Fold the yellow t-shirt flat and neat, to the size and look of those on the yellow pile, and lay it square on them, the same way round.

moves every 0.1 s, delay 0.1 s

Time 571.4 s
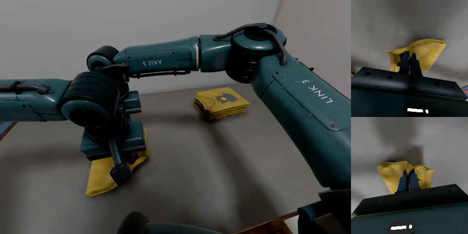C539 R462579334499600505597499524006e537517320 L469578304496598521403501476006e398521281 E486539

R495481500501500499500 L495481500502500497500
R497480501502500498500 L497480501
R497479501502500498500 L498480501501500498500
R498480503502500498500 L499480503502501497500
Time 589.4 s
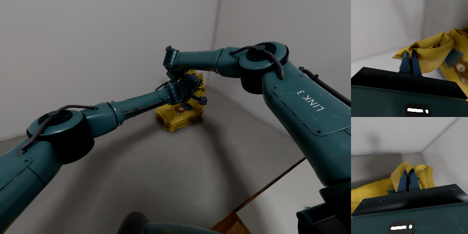C539 R512571422526559577575437522006e546525324 L527571396553527580451587502005e446547298 E486539

R487508491498499501500 L488506492496500503500
R488509492499499502500 L488507492496499503500
R487509492499500502500 L488509492496499503500e488493501
R486510492499500501500 L489510492496500504500
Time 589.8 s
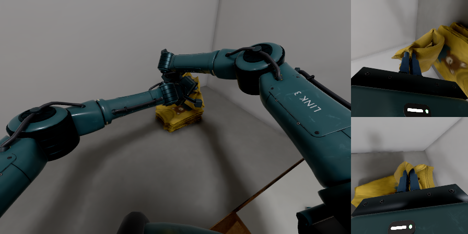C539 R507575419524561575576440525006e545526324 L522575393551535579447585497005e440545298 E486539

R487510492499500501500 L488510493497500504500
R488512492498499501500 L489511493497500503500
R488512493 L489512493496500503500
R488512493499500501500 L489512493496499503500
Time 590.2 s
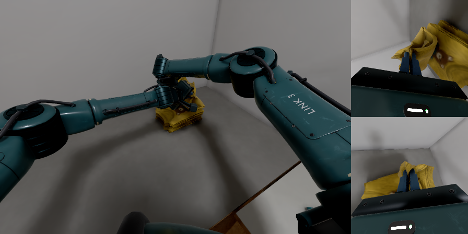C539 R501580415523563574577441527006e542528324 L517580390549541577443582492005e435543298 E486539

R488512493499500502500 L489512493497499503500
R489513493 L490513493497500503500
R490514494499499501500 L490514494497500503500
R490514494499500501500 L491514494497500502500e493500499
